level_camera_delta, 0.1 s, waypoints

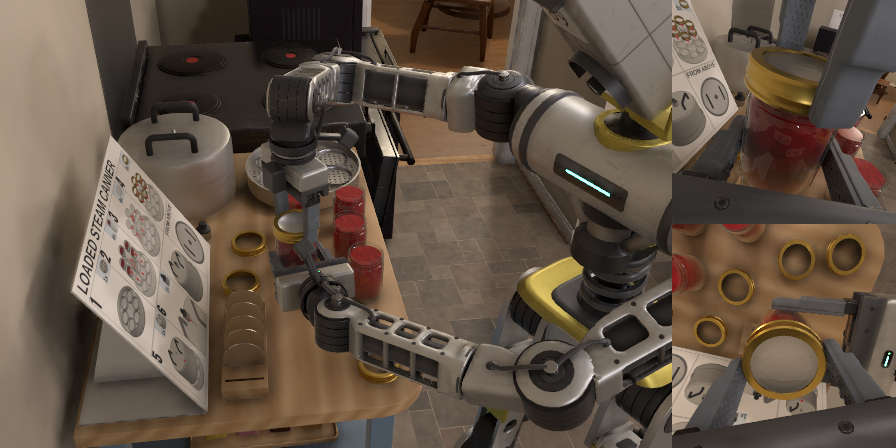R -56 649 901, 0 100 1, 58 0 -82, 70. L -57 713 904, -31 17 94, 95 0 31, 65. Base. Camera 891, 0 59 81, 100 -1 0

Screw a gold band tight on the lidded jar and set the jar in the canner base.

R500499501499535501489 L501499499500499500497 B500500500
